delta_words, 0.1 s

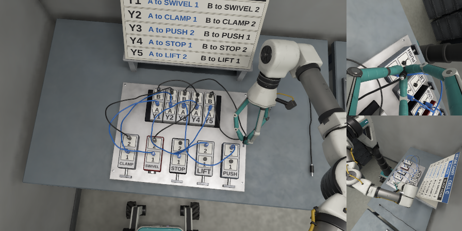R 224 951 161, -16 75 -64, -85 -43 -30, 6, tips 0 -9 197, 7 4 197, -10 4 198. Base. Camera 1083, -1 97 24, 100 1 0

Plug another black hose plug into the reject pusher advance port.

R left 4 up 27 near 4 tipaway 4 ccw 8 tipleft 4 close 6t500513495i487493495m516486492 B500500500
